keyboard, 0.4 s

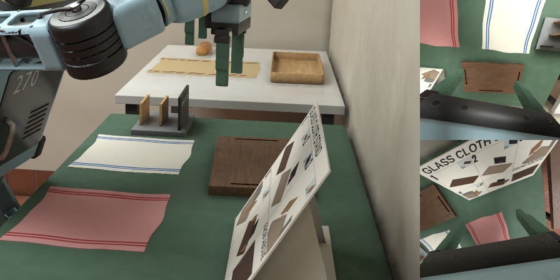R 41 237 1212, 0 100 0, -24 0 -97, 110. L -26 243 1685, 0 100 -1, 24 1 97, 110. Base. Camera 579, 1 29 96, 100 -3 0

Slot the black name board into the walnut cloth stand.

L> a4 f21 w42 e9 x46
